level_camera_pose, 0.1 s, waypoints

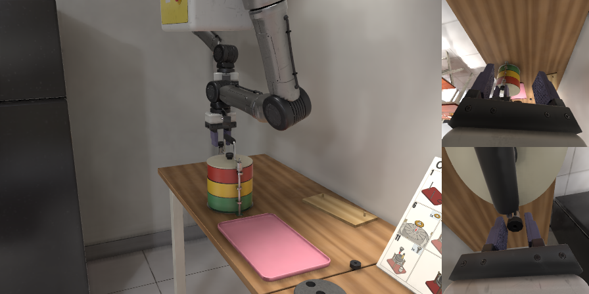R -5 365 1352, 0 100 0, -93 0 -38, 33. L 18 256 1575, 0 99 -14, 100 0 0, 70. Base. Camera 562, 0 27 96, 100 1 0
R499591588500600500407500462033 L504564644500599486600500500070 B500500500

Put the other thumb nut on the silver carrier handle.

R499590588 L504564643500599486600500502070 B501500500
